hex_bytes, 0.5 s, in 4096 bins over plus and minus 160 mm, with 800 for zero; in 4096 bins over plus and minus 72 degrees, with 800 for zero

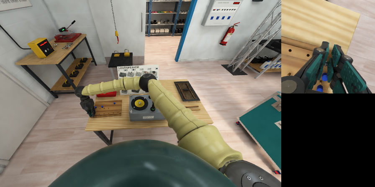R -416 720 411, 3 98 -21, -100 1 -9, 10. Base. Head -5 48. Camera 777, 0 74 67, 100 0 0

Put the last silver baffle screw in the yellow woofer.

8F53975AA81E7FF785FFF800800800800800
